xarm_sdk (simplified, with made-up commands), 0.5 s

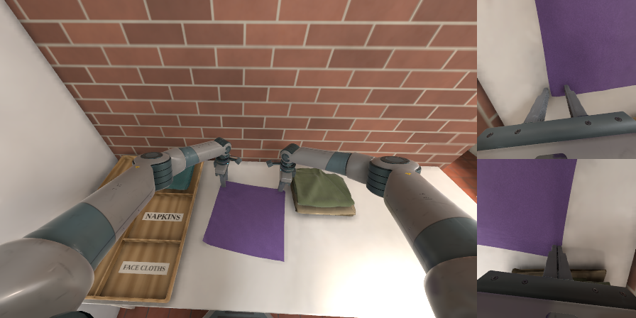R 680 -205 825, 0 0 -100, 99 -14 0, 1. L 726 100 813, -2 0 -100, -99 16 2, 40. Base. Head 2 45. Camera 138 2 1591, 70 2 -71, 3 -100 0
right.set_servo_cartesian([680.0, -204.5, 825.3, 179.9, -0.1, 82.0])
right.set_gripper_position(6)
left.set_servo_cartesian([725.6, 99.7, 812.8, 179.0, 0.1, -99.5])
left.set_gripper_position(266)
base.move(0.0, 0.0, 0.0)
head.move(1.9, 45.0)

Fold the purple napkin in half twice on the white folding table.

right.set_servo_cartesian([680.4, -204.3, 824.6, 180.0, -0.1, 82.0])
right.set_gripper_position(0)
left.set_servo_cartesian([725.8, 99.8, 807.4, 179.2, 0.2, -99.4])
left.set_gripper_position(207)
base.move(0.1, 0.0, 0.0)
